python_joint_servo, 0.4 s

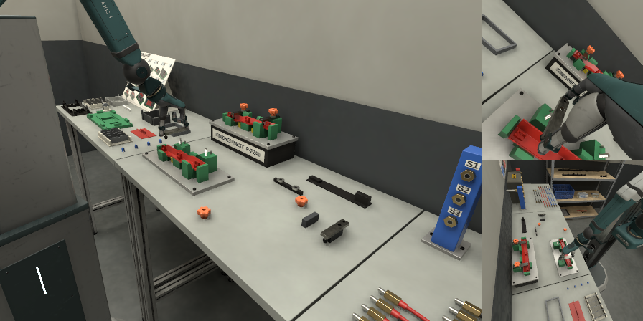R joints 102 33 121 -13 1, -32 -513 99, 1 -2 -100, -22 -98 2, 57, tips 15 -2 126, 15 95 127, 6 45 63. Torso joints 736. Base. Camera -814 140 445, 55 -72 -42, -79 -61 3
arm.servo_j([1.777, 0.585, 2.117, -0.223, 0.015])
arm.gripper.move(0.057)
arm.move_thumb(0.015, -0.002, 0.126)
arm.move_index(0.015, 0.095, 0.127)
arm.move_middle(0.006, 0.045, 0.063)
torso.move(0.736)
base.move(0.000, 0.000, 0.000)

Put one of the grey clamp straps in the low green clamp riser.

arm.servo_j([1.779, 0.630, 2.111, -0.263, 0.014])
arm.gripper.move(0.042)
arm.move_thumb(0.015, 0.004, 0.127)
arm.move_index(0.015, 0.091, 0.127)
